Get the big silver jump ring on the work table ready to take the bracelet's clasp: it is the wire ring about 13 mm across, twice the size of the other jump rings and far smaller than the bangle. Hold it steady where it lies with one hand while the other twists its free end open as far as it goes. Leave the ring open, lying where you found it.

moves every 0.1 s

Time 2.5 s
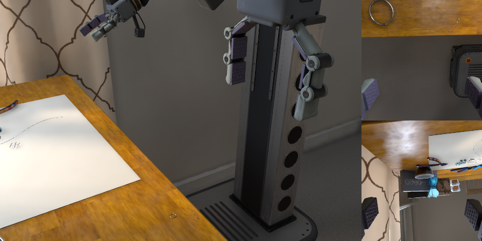C527 R437565505425550456545490411106e546510569 L525544353500600500450500586106e594462387

R500499501500500500460 L500499501500500500460
R498502498495503494460 L496501502501498501460
R496505492487508485460 L489505503502495504460
R494508486480512477500 L481511503503492507460
R495508482478514473460 L474516504504489509460
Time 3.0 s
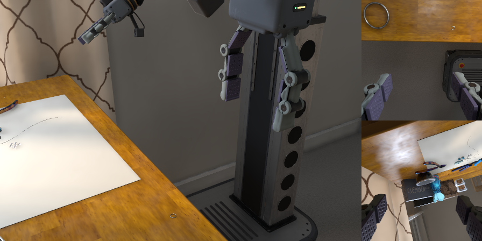C527 R436567502430556455532468411082e544512568 L520547353495600503444494583071e594474389

R496507480478514471460 L467521505506486511460
R498505479478513471460 L461524506507483513460
R501503478479512470460 L459527506508481515467
R503501476480512470463 L460527506508480517500
R506499475481511469500 L462528505509480517500
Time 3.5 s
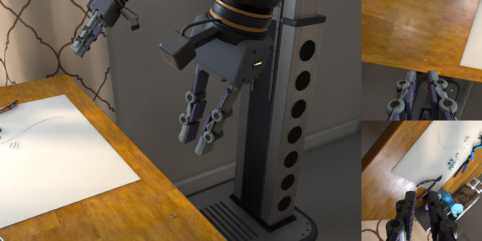C527 R435569492449568447491435425009e535518563 L503558355472595511428471563016e585495397

R508498473481511468500 L465527504509479518500
R510496473482510466500 L468528504509479517500
R511494472484509466500 L471527503508478517500
R514491473485508465500 L474526503508478517500
R516490473487507464500 L477526503508478518500
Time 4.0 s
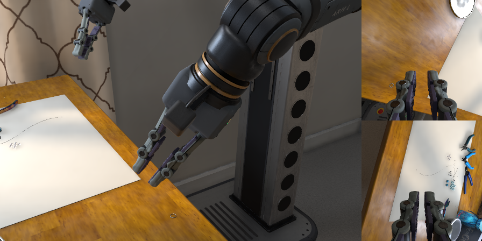C527 R440567479476572435445435447007e525523557 L489571357445583511423445533016e579505404

R518489474489506463500 L481526502509479518500
R519490475490504462500 L484526501509479517500
R520496478492503462500 L487526500508480515500
R521507481494501463500 L490526500506483513500
R518518487497501470500 L493526501504488509500
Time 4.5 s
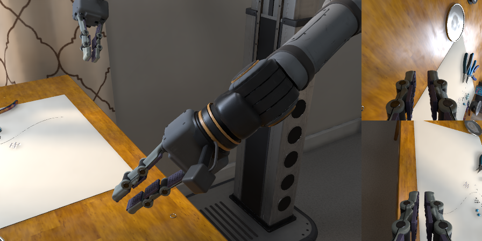C527 R449566468512567427414470458007e513526552 L482583357425566502434425503016e575512411

R513526494498500481500 L496524501502493505500
R508524500 L499518501
R504514502
R502505502500500500500
hold
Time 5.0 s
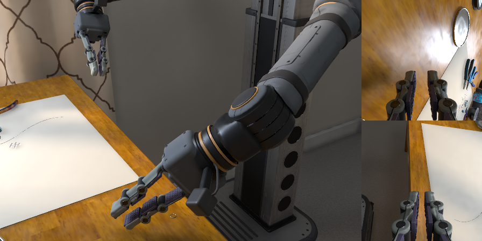C527 R451574467520564426411480459007e510526550 L481589357423564500436423500016e570515413

hold
hold
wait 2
R500498502 L501498501
L501497501
hold
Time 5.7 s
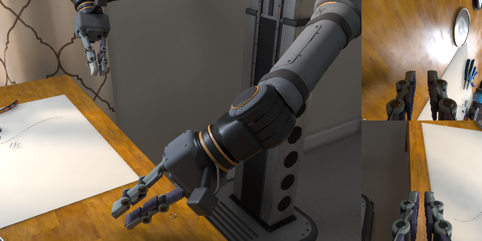C527 R451574467520564426411480459007e510526550 L481589357424564500436424500016e570514413

hold
hold
L502498503497505496500
L504498505494511492500
L506498506492515489500
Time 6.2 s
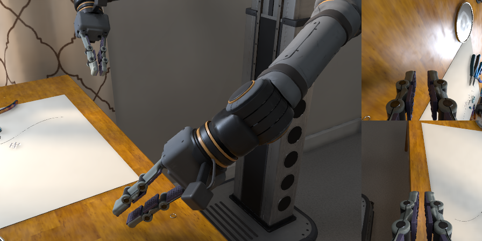C527 R451574467520564426411480459007e510526550 L482589358427569503432428508016e570514413

L507498506492516489500
L507498506492516489500
L507498506493516488500
L506499506493516488500
L506498506492516488500
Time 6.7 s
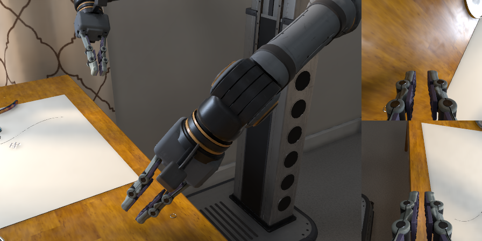C527 R451574467520564426411480459007e510526550 L485589360443581510425443534016e569513411

L507499506492516488500
L507499506492515488500
L507499506492515488500
L507500506492516488500
L507500506492516488500
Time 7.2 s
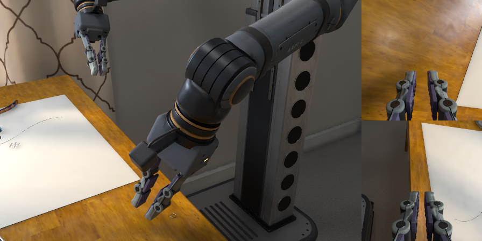C527 R451574467520564426411480459007e510526550 L488589362461591511428462558016e566514411

L507501506493516488500
L506500506493515489500
L506500505492516489500
L507501506492516488500
L507501505492516488500
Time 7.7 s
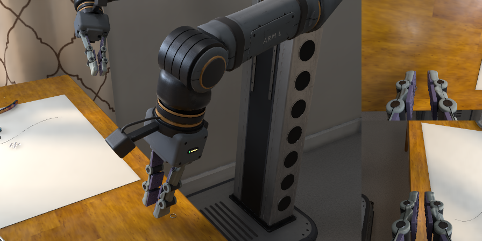C527 R451574467520564426411480459007e510526550 L491590364480598507440482578016e562515413

L507501505492515488500
L506501505492515489500
L507502506493514489500
L507503506494512491500
L505502505496508494500
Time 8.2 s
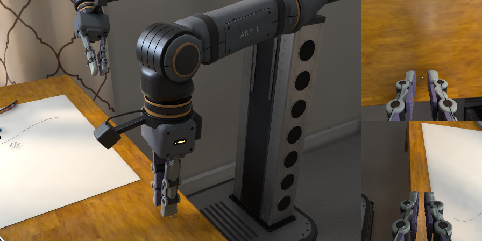C527 R451574467520564426411480459007e510526550 L493591366496600499455499589016e557517417

hold
hold
L501499501
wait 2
L501500501
L500502501
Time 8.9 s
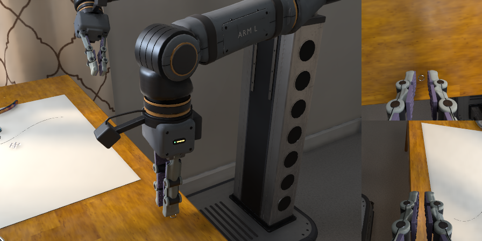C527 R451574467520564426411480459007e510526550 L494592367498600498458501591016e557518418

L500504501
L500504501
L501504501
L501503501
L501503501
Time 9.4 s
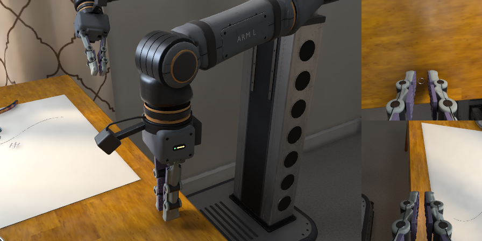C527 R451574467520564426411480459007e510526550 L494594367498600498458501591016e556518419

L500503501
L500504501
L500504501
L501503500
L501503500
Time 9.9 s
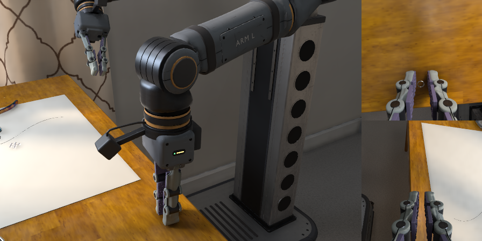C527 R451574467520564426411480459007e510526550 L494596367498600498458501591016e555518419

L501504500
L500499501
hold
hold
hold
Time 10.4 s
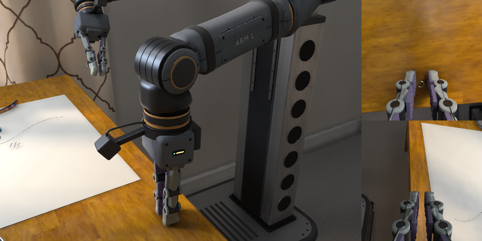C527 R451574467520564426411480459007e510526550 L494596367498600498458501591015e555518419

L501499501
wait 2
L501498500
L501498499
L501500499
L500503500
L500504501
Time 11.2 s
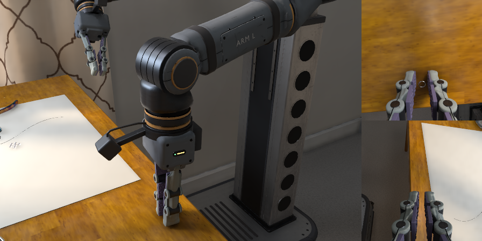C527 R451574467520564426411480459007e510526550 L494596366498600498458501591016e555518419

hold
hold
hold
L501503500499500500492
L501503500499500500492
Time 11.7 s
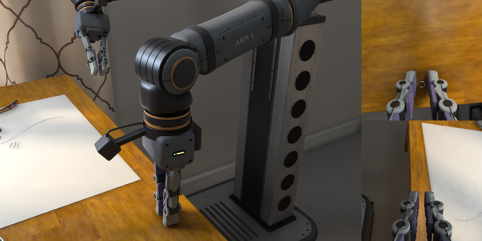C527 R451574467520564426411480459007e510526550 L494596366498600498458501591015e555518418

L501503501499500500492
L501503500500500500487
hold
hold
L501502499499500500500
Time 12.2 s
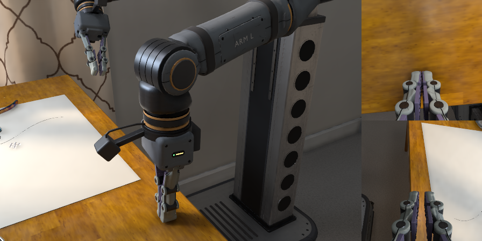C527 R451574467520564426411480459007e510526550 L494596367498600498458501591000e554518418

hold
hold
hold
R501500498500499501500 L501494501
R502501497499498502500 L500487504500498501500
R502501496499497503500 L497480509504493502500
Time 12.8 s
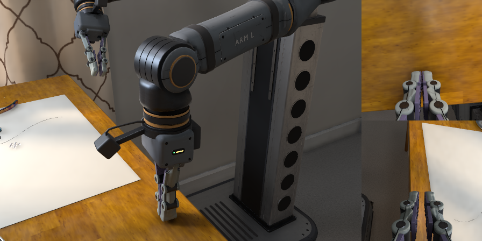C527 R451574467520564426412479458007e510526549 L494595367498600498458501591000e556518419

R503501498499497503500 L495479514508488503500
R502501498499497504500 L493481519511484503500
R502502497499498504500 L491484523513483504500
R502503496499498503500 L489486527513482504500
R502502496499497503500 L488488530513482504500
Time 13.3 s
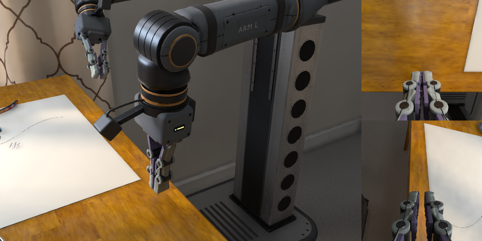C527 R452575465520564426415474455007e511526547 L491587375492599511439486578000e558518418

R502502497499497503500 L486490533512482504500
R502501497499497504500 L485493536512482504500
R502502497499497504500 L484495538512482505500
R502502497499497504500 L483496539512482505500
R502502497499497503500 L483498540513483505500
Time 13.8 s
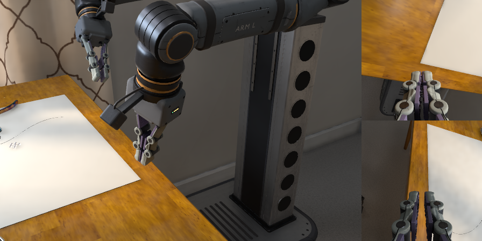C527 R453576463520564426419468451007e511526545 L484584390481595525422470554000e561520423

R502502496499497503500 L482499541513483504500
R502502496499497503500 L482501543513482504500
R502501496499497504500 L482502543512482504500
R502501497499498503500 L482503543512482505500
R503501497499498503500 L482503542512483505500
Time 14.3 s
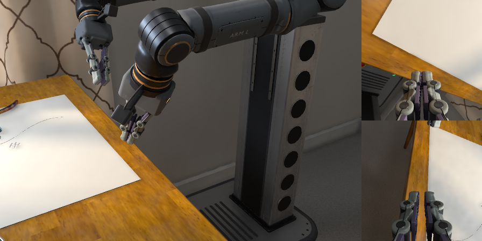C527 R453577461520564426423464448007e511526543 L476585409467587535413457524000e562523432

R503502497499497503500 L482504541512482505500
R502502496499497504500 L483504540512482504500
R502502496499497504500 L483504539511482504500
R502502497499497504500 L484504537511482505500
R502501497499497503500 L485504536512483505500
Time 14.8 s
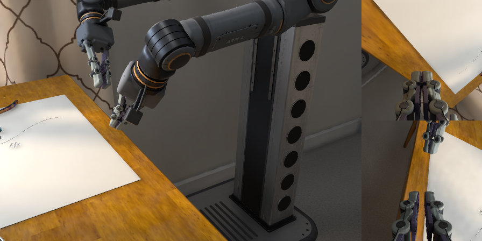C527 R454579459520564426427459445007e512526542 L467588426451578539414450491000e564526445

R502501496499497503500 L486503534512483505500
R502501496499497503500 L487502531512482504500
R503502496499497503500 L488502529512482504500
R503502497499497503500 L489500526512482504500
R502502497499498503500 L491498524511483505500
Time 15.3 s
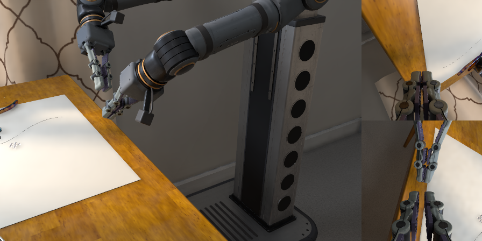C527 R455580457520564426432455442007e512526540 L461589440436567537424450459000e565526458

R502501497499498503500 L493495521510484504500
R502501497499498503500 L494493517508487504500
L496494511506492502500
hold
hold
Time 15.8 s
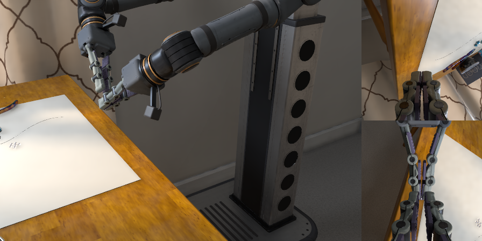C527 R455580456520564426435452441007e512526539 L459587447427560532435453441000e567525466

hold
hold
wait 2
R502499500
hold
hold
